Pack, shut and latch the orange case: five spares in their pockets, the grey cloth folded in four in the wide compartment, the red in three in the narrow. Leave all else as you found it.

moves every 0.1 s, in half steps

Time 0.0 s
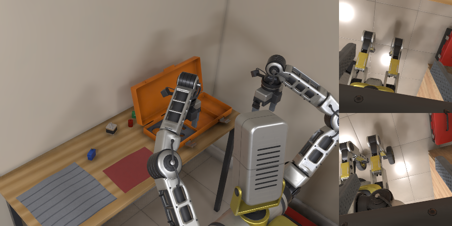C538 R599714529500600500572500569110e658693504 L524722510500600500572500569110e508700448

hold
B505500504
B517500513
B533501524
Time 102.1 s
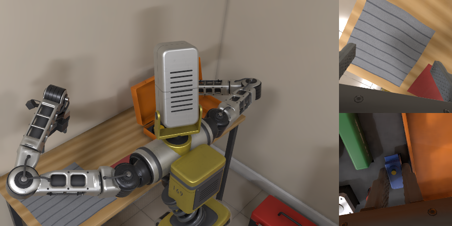C538 R532793607500600500569500572019e601725591 L409731501481598509544500590110e408708432

R500500500500500500514
R500500500500500500506
hold
hold
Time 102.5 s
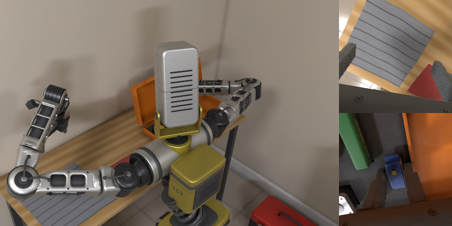C538 R532793607500600500569500572025e601725591 L409731501481598509544500590110e408708432

hold
hold
R500486500
R500470500500500500505
R500458500
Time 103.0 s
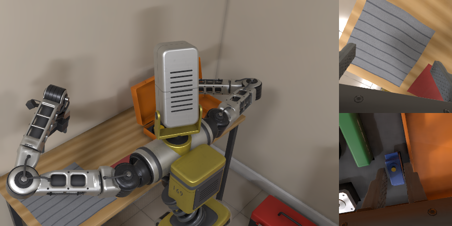C538 R532790607500600500569500572025e602725591 L409731501481598509544500590110e408708432

R500450500
R498446498
R497446496500498500503
R493454493500496498500
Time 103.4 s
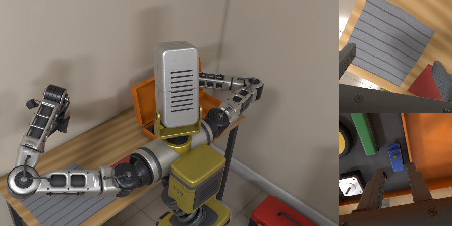C538 R532778607499600500569500572033e602724590 L409731501481598509544500590110e408708432

R488462488500490498503
R481466483500484500500
R474466478500476500503
R470470472500472500500
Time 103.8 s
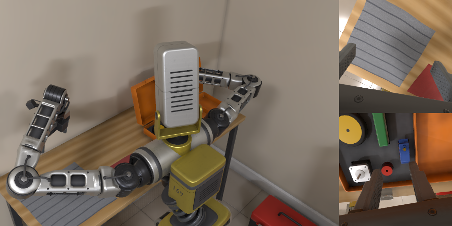C538 R528770603500600500560500580039e599721593 L409731501481598509544500590110e408708432

R467474467500468500503
R464474465500466500500
R464476465500466498503e464470518
R467480469500466500500
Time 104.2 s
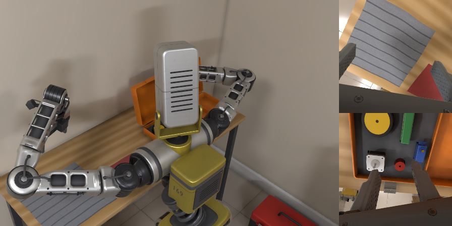C538 R520765596501600500538499592045e592716597 L409731501481598509544500590110e408708432

R470484472500470500503
R476490477498476500500
R482494485500484500500
R491498491500492500500
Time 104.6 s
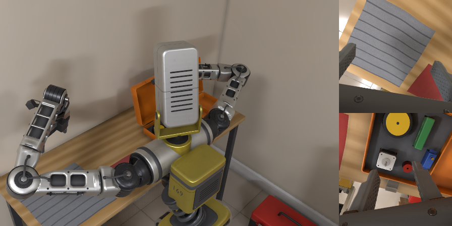C538 R515762591501600501521499598048e586712599 L409731501481598509544500590110e408708432

hold
R500500500
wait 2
L502500502502500498500
L511502508503500495500
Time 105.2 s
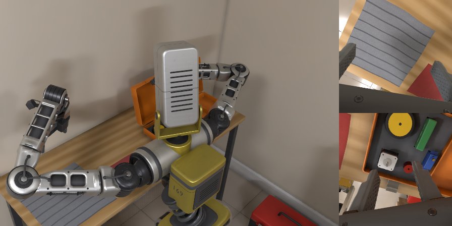C538 R515762590501600500519500598048e585712599 L409731501482598509544499590110e408708432

L521506517506498489500
L534508525509498482500
L545506534513496476500
L561506539516494469500e499496508
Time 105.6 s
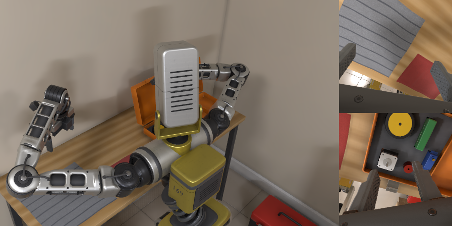C538 R515762590501600500520500598048e586712599 L416733507494599516541488590110e407709434

L574502546516490461500
L586496550517488453500e498496512
L595488552516484445500
L605476551513480437500e496498515
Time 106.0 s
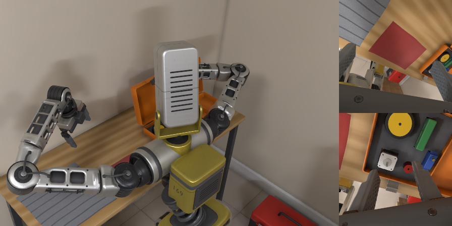C538 R515762590501600500520500598048e586712599 L434732517524593528525466591110e406708436

L611462552507476428500
L611446552502470421500e497498519
L607430551495466414500
L597414552486464407500e497500519
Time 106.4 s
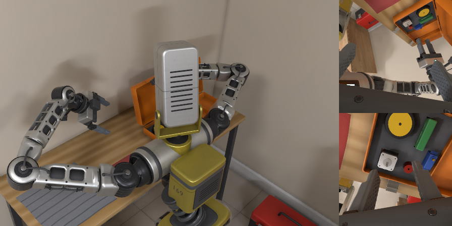C538 R515762590501600500520500598048e586712599 L455723527559571538489461591110e406708441

L579404555477462400500
L558398560468460398500e497502521
L532396564462460394500
L508402570454460394500e497502521
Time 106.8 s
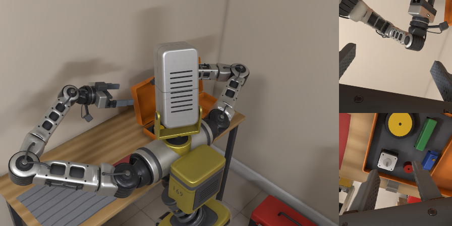C538 R515762590501600500520500598048e585713599 L471699541583520552445513583110e405708446

L485420575447460393500
L466440580444460395500
L451464580440462398500
L441490578439462402500
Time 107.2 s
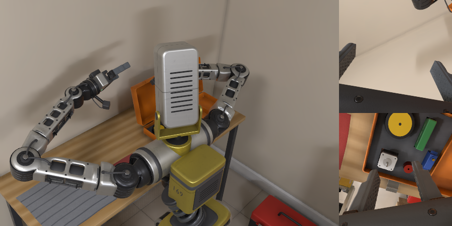C538 R514762590501600500520500598048e585713599 L465686558566487574464581547110e404708451

L436516570439462406500
L436538560440462412500
L441560551439462418500e500498516
Re502494500 L447574538440464424500
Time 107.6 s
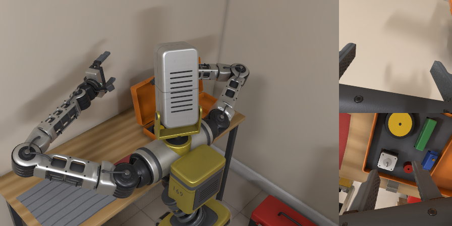C538 R515762590501600500520500598048e585713599 L453691570537490592513599506110e404707454

L455588525441464432500
L463590510446464439500
L471594498450466447500
L478588489452468453500
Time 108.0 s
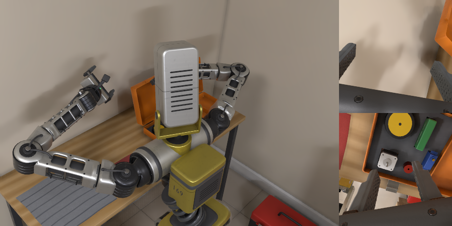C538 R515762590501600500520500598048e586712599 L444713574511523597566572476110e404708457

L485582482456470460500
L491574477459472468500
L492566475464476473500
L496554476470480478500
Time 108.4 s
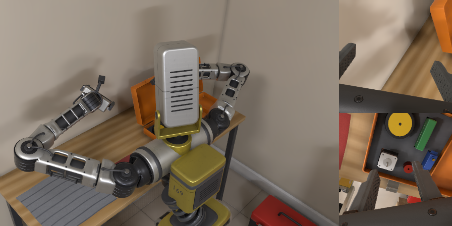C538 R515762590501600500520500598048e586712599 L441729569501550587586543474110e404707460

L499542478475484483500
L499530482482488489500
L498520488489492494500
L499510494493496497500
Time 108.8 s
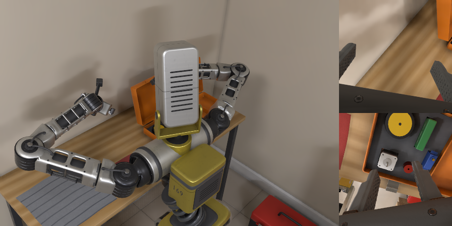C538 R515762590501600500520500598048e586712599 L441736566498561579592531478110e405707460

hold
hold
L500500500
hold
B500500503
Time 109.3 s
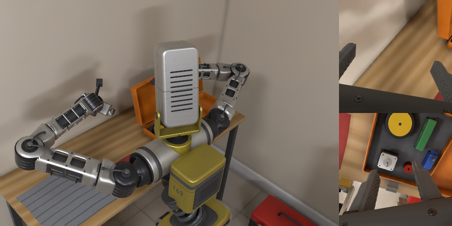C538 R515762590501600500520500598048e586712599 L441737565498562578593530478110e405707461

B500500511
B500500524
B500500538
R498500498 L498500498 B500500550
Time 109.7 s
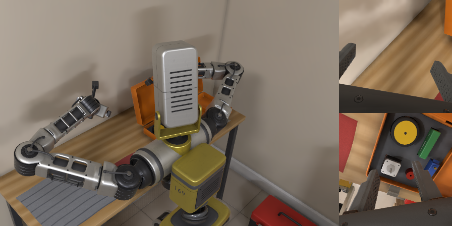C538 R507762589501600500513500599048e578712603 L436737559493562578594531484110e406707453

B500500559
R498500500500498500500 B500500566
B500500572
B500500575
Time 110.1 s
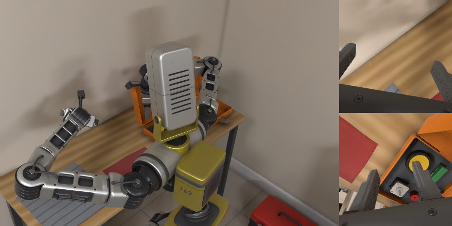C538 R487762584501600500492500600048e553712611 L422737540478562575595530503110e415707430

L500500498500498500500 B500500574
B500500571
B500500566
B500500558
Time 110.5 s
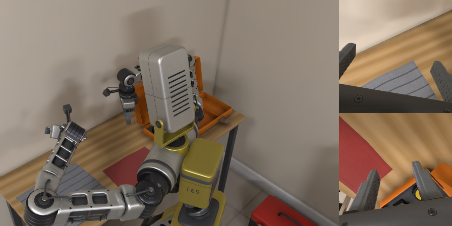C538 R466762573501600501471500596048e525712614 L413737516462562568592530524110e429707407

L500500502 B500500548
B500500537
L500500502 B500500524
R502500500 L500500502 B500500510
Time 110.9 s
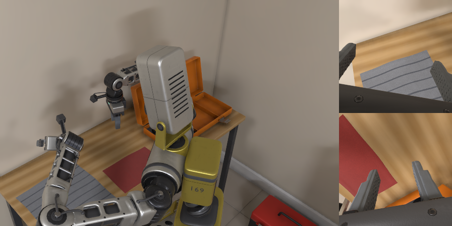C538 R457762566501600501461500592048e510712613 L410737504454562563589530534110e439707397

R502500502 L501500504500502500500
L500500502
R500500500500502500500
hold
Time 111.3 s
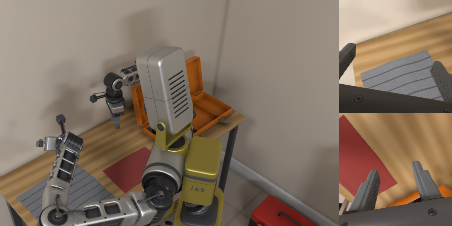C538 R456762566500600501460500592048e510712613 L410737503454562564589530534110e439707397

R500500500
hold
hold
R493500493500494500500 L505504493497496496495
R484500488500488500500 L510510488493494491490
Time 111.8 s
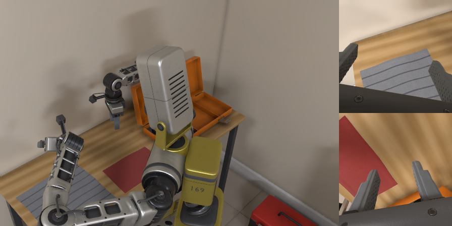C538 R455762565500600501458500591048e509712613 L411738502454564562589529535100e439707396

R475500483500482500500 L514514484490492487500
R471500482500480500500 L516516483490488485494
R466502479500476500500 L519518481487486484500
R462504475498472500500 L521518479487486482495
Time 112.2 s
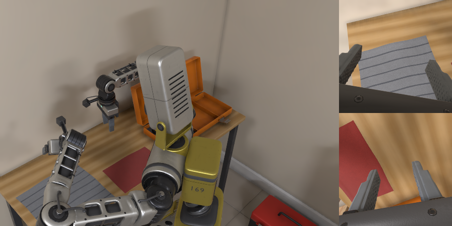C538 R448762560501600501443500582048e502710610 L414741498457574552588522541089e439705398

R459502472498470500500 L522520474485486480500
R457502472500468500500 L524522474485486480495
R455502470500466502500 L526522474485484480500
R455502466500466502500 L526522474483484478495
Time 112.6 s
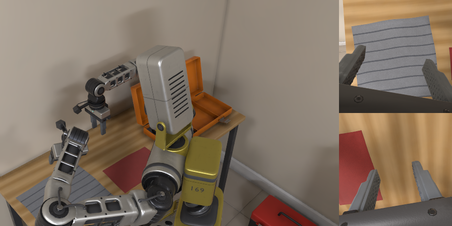C538 R439763554500600500425500566048e491708606 L420746493464585538586514549079e439703399

R456502466500466500500e453490471 L528524472482484476500
R455504466500464500500 L528526470482482476495
R455504466498464500500 L528524472483482478500
R455504466498464500500 L526524474485484478495
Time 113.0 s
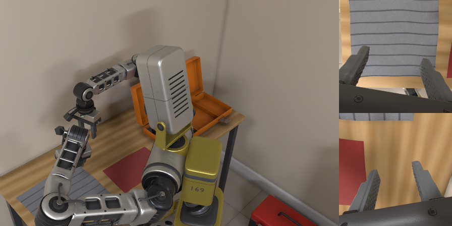C538 R429763547501600500410501543048e481707599 L426751486476594523581507559069e438701402

R459502468500464502500 L526524474485484480500
R461502469500466502500 L526526474485484480494e499494508
R464504473500468500500 L527524476485486480500
R466504473500470500500e471498470 L523522478487486482495
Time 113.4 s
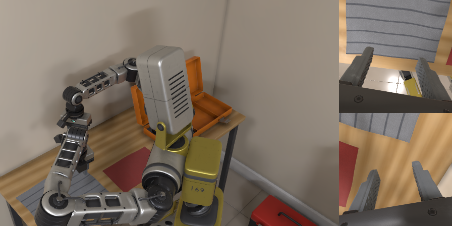C538 R421764540501600500402501519048e472708592 L432756481488599510574502567058e438700403

R470504472498472502500 L521522479487488484500
R472504472498472502500 L521522481490490485495
R470508474500470500500 L520522483492492489500
R470510472500468500500 L516522485493492491495
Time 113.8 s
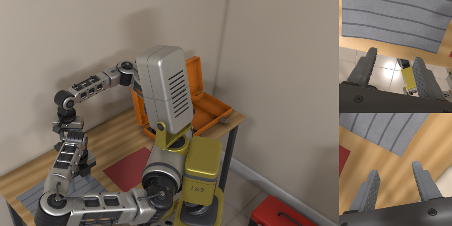C538 R414765534501600500400501497048e466709585 L436761477497600502569500572048e437702404

R470512472500468500500 L511520490495494493500
R468514473500468502500 L507518493
R467514471500468502500 L505518493500500498500
R471514470500468500500 L503520495
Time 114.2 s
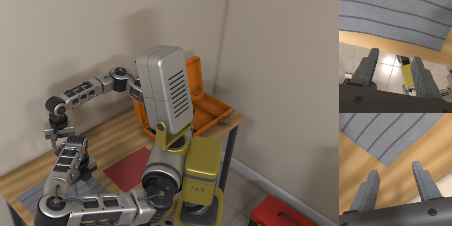C538 R408768529500600500403500475048e461711578 L437765475500600501568500574048e437704403

R472514472500468500500 L504520497
R470514474500468502500e482506464 L504520497
R472514474500470502500 L504520497
R474514476500472500500 L502520498
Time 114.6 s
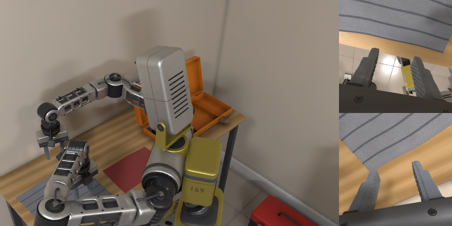C538 R401771522500600500413500450048e456713570 L438770475500600501568499574048e436706403

R476516477500472500500 L502520498
R479514479500474500500 L502520498
R481514481498476500500 L502518500
R481512483498478502500 L502516500
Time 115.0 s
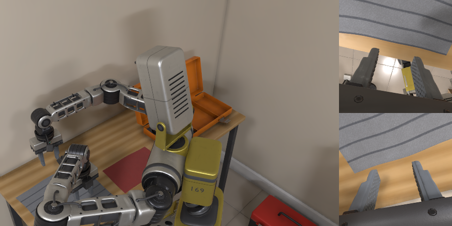C538 R397774518501600500423501436048e453717563 L438774474500600500568500574048e436708403

R483510484500482502500 L502514500
R486510486500486500500 L500512498
R491508491500490500500 L500510498
R493506495500492500500 L500506500
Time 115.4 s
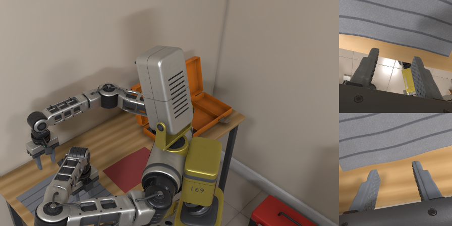C538 R394777515500600500431500427048e452719558 L439776474500600500568500574048e435710403

R495502497 L500504500
L500502500e501492504
hold
hold
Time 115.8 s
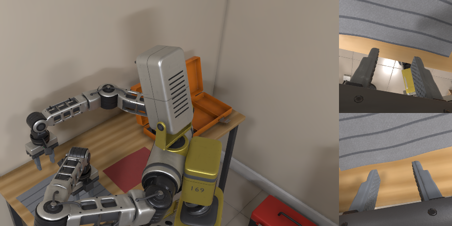C538 R393777515501600500432500426048e452719557 L439777474500600500568500574048e435709403

R500512502 L500510500
R500522502 L498522500
R500534502 L498534498
R498544500 L498544498498498500500
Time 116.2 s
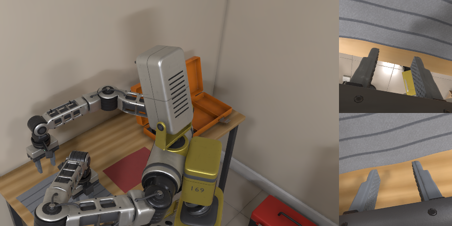C538 R393782515501600500432500426048e451721557 L438782474500600500568500574048e435711403

R498554502e497520496 L498554498
R498558502500498502500 L496558501
R498554502 L498554500
R500548502 L498548500
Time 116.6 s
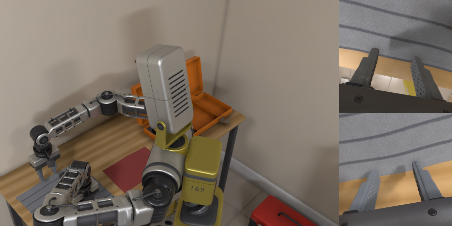C538 R393793516500600500433500426048e451726557 L438793474500600499567500574048e433717405

R500538502 L498538500
R498526500 L498526498
R498514500 L500514498
L500504500
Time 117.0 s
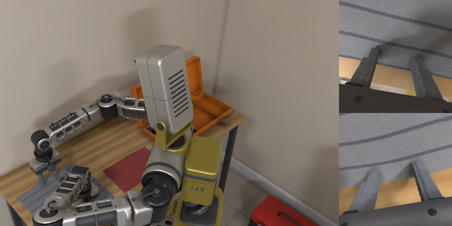C538 R393799516500600500433500426048e451730556 L437799474500600500567500574048e432721406

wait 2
R500500500 L500500500
R500504500 L500502500
R500506500 L500506500
R500506500 L500506500
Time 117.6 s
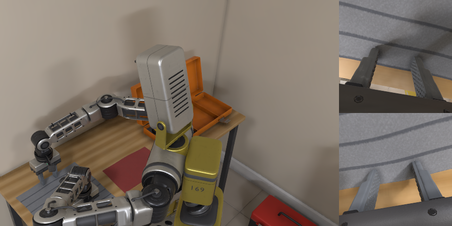C538 R393800516500600500433500426048e451731556 L437800474500600500567500574048e432721406

R500506500 L500506500
R500508500 L500506500
hold
hold
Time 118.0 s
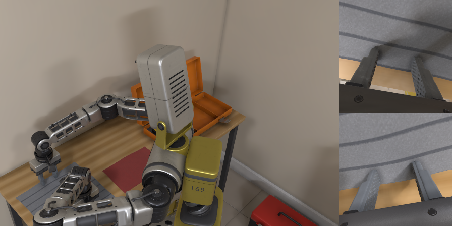C538 R393800516500600500433500426048e451731556 L437800474500600500567500574048e432721406

R500508500500500500494 L500506500500500500494
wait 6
L500504498
hold
L500506498
R500506500
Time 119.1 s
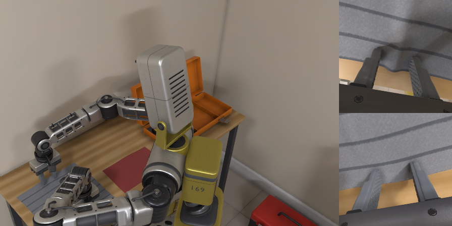C538 R393800516499600500433500426042e451731556 L437800474500600500567500574042e432721406

hold
R500508500
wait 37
R500506500500500498494 L500508498500500500494
hold
R500508500 L500506498
L500506498498500498500
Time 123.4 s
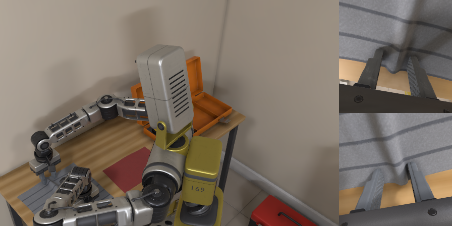C538 R393800516500600500433500426036e451731555 L437800474500600500567500574036e432721406

hold
hold
hold
hold
hold
hold
hold
hold
hold
hold
hold
hold
hold
L500508498
hold
L500506498
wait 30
R502508500500500500494 L500508498500500500494
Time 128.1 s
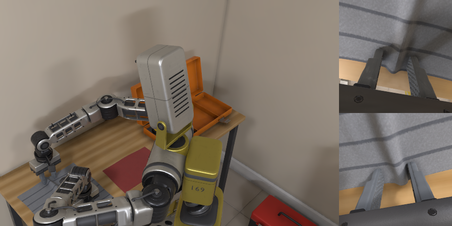C538 R393800516500600500433500426036e451731556 L437800474500600500567500574036e432721406

hold
R500508500 L500506498
hold
hold
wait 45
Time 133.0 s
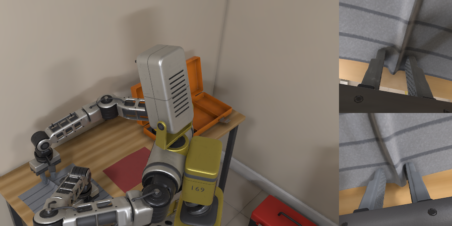C538 R393800516499600500433500426030e451731556 L437800474500600500567500574030e432721406

R500510500500500498494 L500508498500500500494
R500508500 L500506498
hold
hold
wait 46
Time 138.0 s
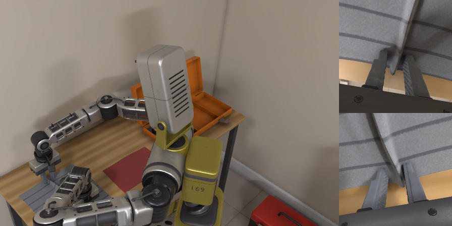C538 R393800516500600500433500426025e451731555 L437800474500600500567500574024e432721406

R502508500500500500494 L500508498498500500494
hold
L500506498500500498497
hold
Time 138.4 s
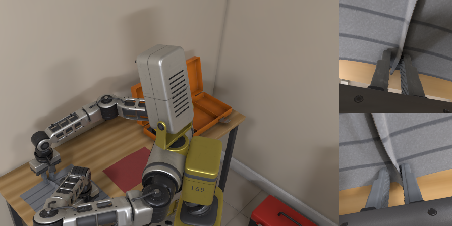C538 R393800516499600500433500426019e451731556 L437800474500600500567500574016e432721406

hold
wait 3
L500506498500500500505
hold
L500506498500498500497
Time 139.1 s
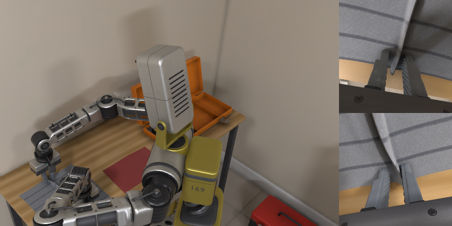C538 R393800516499600500433500426019e451731556 L437800474500600500568500574021e432721406

hold
hold
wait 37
R500510500500500498493 L500506500498500500494
hold
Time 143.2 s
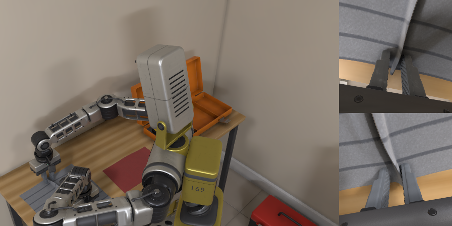C538 R393800516500600500433500426019e451731555 L437800474500600500567500574012e432721406

R500508500
hold
R502508502500502500496 L500506498500500498496
hold
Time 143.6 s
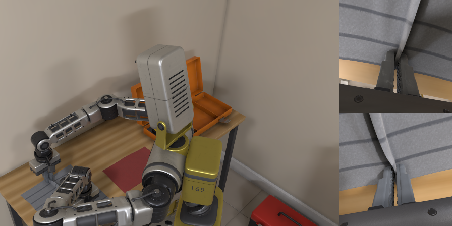C538 R393800516499600500433500426006e451731556 L437800474500600499567501574006e432721406

L500506498500500500500
hold
R500508502500500498495 L500506498500500500495
hold
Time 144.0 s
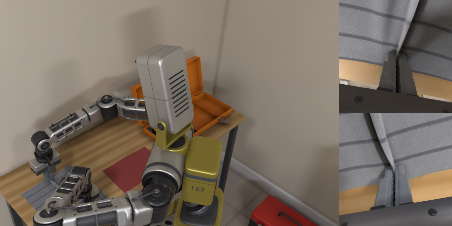C538 R393800516500600500432500426003e451731556 L437800474500600500567500574002e432721406

hold
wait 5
R500502500 L500500498
R500494500 L500494498
R500484500 L500482498
